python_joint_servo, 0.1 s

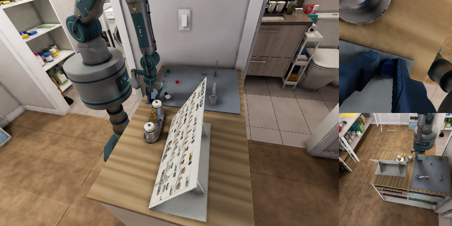R joints 15 45 130 -11 13 -96, 364 -99 21, -16 0 -99, -99 -4 16, 24. Torso joints 305. Base. Camera 694 -761 615, -23 68 -70, 97 24 -8
arm.servo_j([0.258, 0.793, 2.275, -0.194, 0.231, -1.680])
arm.gripper.move(0.024)
torso.move(0.305)
base.move(0.000, 0.000, 0.000)

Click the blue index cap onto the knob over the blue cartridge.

arm.servo_j([0.260, 0.794, 2.273, -0.191, 0.233, -1.683])
arm.gripper.move(0.016)
